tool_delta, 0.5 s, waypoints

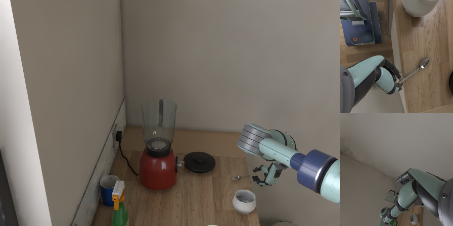R 828 478 1017, -97 -8 -24, -24 9 97, 96, tips 15 -12 123, 21 106 124, 4 106 125, -13 107 122. L 408 958 1212, -46 48 74, -6 -85 52, 14, tips 15 -32 124, 24 -61 125, 6 -61 125, -10 -40 66. Camera 1876, 1 48 88, 100 -3 0

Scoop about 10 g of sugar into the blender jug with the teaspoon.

R500500501500500500500t500500500 L501501508500500500496t500494499i499501500m500502499r500500499
